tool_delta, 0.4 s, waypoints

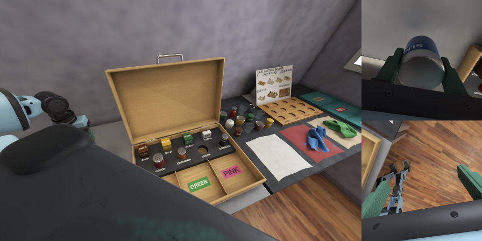R 563 208 86, 0 100 0, 90 0 -43, 110. L -447 449 347, 0 100 0, 93 0 36, 58. Base. Head 26 43. Camera 1446, 0 68 73, 100 0 0

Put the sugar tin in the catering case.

R500500500 L438647459500500556490 B500500500 E500500
